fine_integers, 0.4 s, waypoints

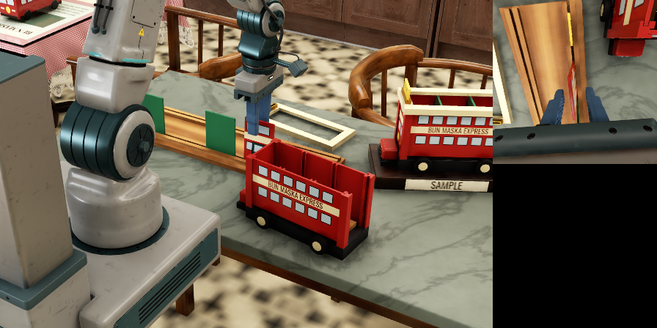R 448 -40 109, 0 0 -100, -100 1 0, 32. Base. Camera -647 -652 774, 74 43 -52, 51 -86 1
44844,-3957,10891,-22108,22319,47,3160,0,0,0

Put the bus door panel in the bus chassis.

44844,-3957,9291,-22131,22250,8,0,0,-1,-2
